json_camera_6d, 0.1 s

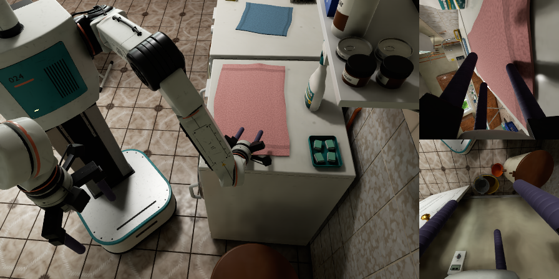R -260 159 614, 5 58 81, 77 -54 34, 116. L 151 -12 1091, 36 -46 81, 1 87 48, 64. Camera 1789, -5 -58 -81
{"right": {"position": [-0.260, 0.159, 0.614], "rotation": [-0.636, -0.609, 0.474, 0.770, -0.543, 0.336], "gripper": 0.116}, "left": {"position": [0.151, -0.012, 1.091], "rotation": [0.934, 0.163, -0.318, 0.013, 0.875, 0.485], "gripper": 0.064}}

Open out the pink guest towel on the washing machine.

{"right": {"position": [-0.260, 0.159, 0.613], "rotation": [-0.636, -0.609, 0.474, 0.770, -0.543, 0.335], "gripper": 0.116}, "left": {"position": [0.148, 0.009, 1.078], "rotation": [0.934, 0.163, -0.318, 0.012, 0.876, 0.483], "gripper": 0.064}}
